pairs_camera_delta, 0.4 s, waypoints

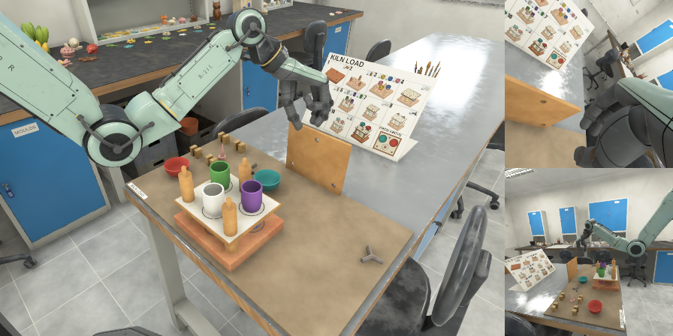R 134 -116 770, 17 90 40, 94 -27 22, 27, tips 19 33 148, 30 79 150, 9 80 150, -13 49 80. Base. Camera 645, 0 -80 -60

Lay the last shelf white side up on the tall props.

position x=+96 y=+9 z=+73 rotation rx=-6.5 ry=-20.4 rz=-13.2 grip=+1 thumb thumb_x=+0 thumb_y=-1 thumb_z=+0 index index_x=+1 index_y=+1 index_z=+0 middle middle_x=+0 middle_y=+0 middle_z=+0 ring ring_x=+0 ring_y=+0 ring_z=+1 | base forward=+0 left=+0 turn_left=+0.0
